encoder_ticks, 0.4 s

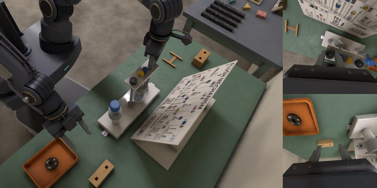R joints -54 30 -55 120 -17 10 29, 498 -199 114, 55 -9 -83, 16 99 0, 55. L joints 0 43 29 58 -37 92 -148, 574 151 227, 0 0 -100, 12 -99 0, 30. Torso joints 405. Base. Camera 714 -297 758, -17 49 -86, 86 50 11
1432,2392,1420,3411,1856,2158,2377,55,2043,2533,2374,2707,1624,3091,363,30,405,0,0,2048

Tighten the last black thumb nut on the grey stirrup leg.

1432,2392,1420,3411,1856,2158,2377,55,2038,2530,2361,2711,1634,3085,431,39,405,0,0,2048
